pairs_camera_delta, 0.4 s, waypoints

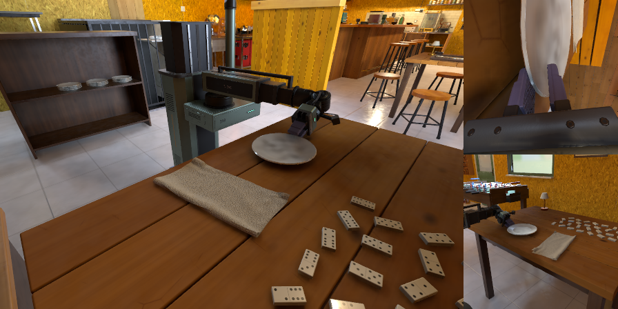R 217 -71 777, -63 69 -35, -29 -63 -72, 20. Camera 359, 1 -86 -50

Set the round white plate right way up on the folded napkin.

position x=+0 y=-1 z=-1 rotation rx=+0.1 ry=+0.1 rz=-0.3 grip=-20
